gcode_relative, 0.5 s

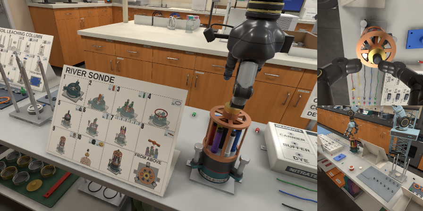R 409 -569 277, 0 0 -100, 97 -26 0, 28, tips 0 -27 158, 30 121 160, 0 25 160, -30 124 157. Base. Camera 3 -413 480, 86 6 -51, 11 -99 6

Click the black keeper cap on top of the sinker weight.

G91 G1 X-1.8 Y1.0 Z-2.4 A0.0 B0.0 C0.0 S28.6
M100 (index) 0.0 1.6 -0.6
